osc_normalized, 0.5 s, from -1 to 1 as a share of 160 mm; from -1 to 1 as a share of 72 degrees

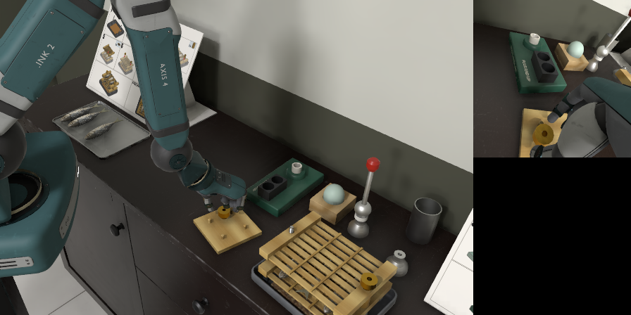R 434 137 889, -6 26 -96, 99 -9 -9, 24, tips 15 20 124, 15 74 126, 6 43 74. Base. Camera 343 -625 1597, 12 79 -60, 99 -15 1

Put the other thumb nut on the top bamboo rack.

[0.000, 0.000, -0.043, 0.000, 0.000, 0.000, 0.50, 0.000, 0.000, 0.000, 0.000, 0.000, 0.000, 0.000, 0.000, 0.000, 0.000, 0.000, 0.000]
